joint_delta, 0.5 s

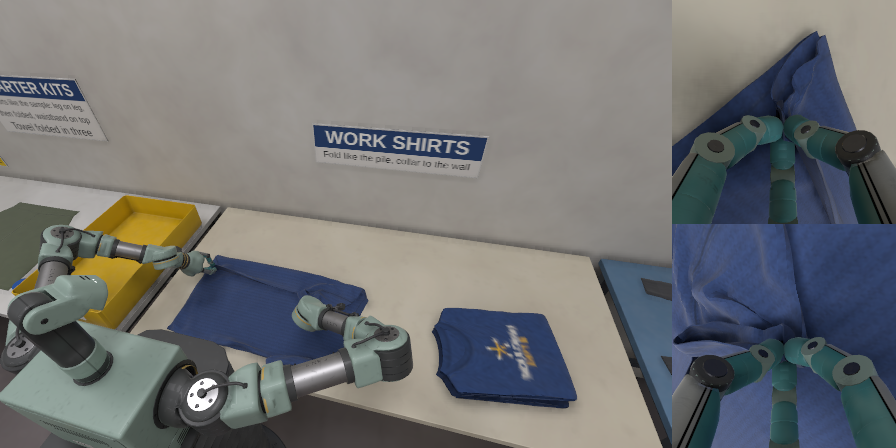R joints 96 64 -121 131 -153 62 67, 463 -272 45, 49 15 -86, -87 3 -49, 1, tips 0 -8 149, 8 4 149, -7 4 149. L joints 97 42 -125 108 -150 50 80, 593 205 36, 57 -15 -81, 82 5 57, 2, tips 0 9 148, 7 -6 149, -8 -6 148. Torso joints 329. Base. Camera -148 -550 1045, 72 22 -66, 25 -97 -4

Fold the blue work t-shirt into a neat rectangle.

R492503504509493497509519t500521487i474486481m525485481 L500500500500500500500516t500479487i477515482m525515482 B500500500
